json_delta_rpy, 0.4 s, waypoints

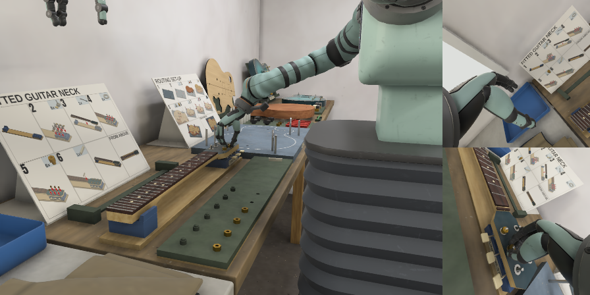R 440 -325 57, -1 0 -100, 85 52 -1, 7, tips 12 30 104, 20 49 105, 5 48 104. L 501 254 389, 0 0 -100, -100 0 0, 70, tips 12 2 105, 18 -80 105, 3 -81 105. Base. Camera 77 774 329, 32 -92 -24, -94 -33 0

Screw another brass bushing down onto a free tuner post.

{"right": {"position": {"x": 0.8, "y": 0.3, "z": 0.1}, "rotation": {"roll": 0.3, "pitch": -0.6, "yaw": -46.3}, "grip": 0.00, "thumb": {"thumb_x": 2.5, "thumb_y": 7.6, "thumb_z": -2.1}, "index": {"index_x": -0.6, "index_y": -4.2, "index_z": -1.1}, "middle": {"middle_x": 0.2, "middle_y": 0.1, "middle_z": 0.2}}, "left": {"position": {"x": -0.4, "y": 0.2, "z": 0.6}, "rotation": {"roll": -0.4, "pitch": 0.1, "yaw": 0.2}, "thumb": {"thumb_x": 0.1, "thumb_y": -1.0, "thumb_z": 0.1}, "index": {"index_x": 0.0, "index_y": -0.1, "index_z": 0.0}, "middle": {"middle_x": 0.0, "middle_y": -0.2, "middle_z": 0.0}}, "base": {"forward": 0.4, "left": 0.3, "turn_left": 0.0}}
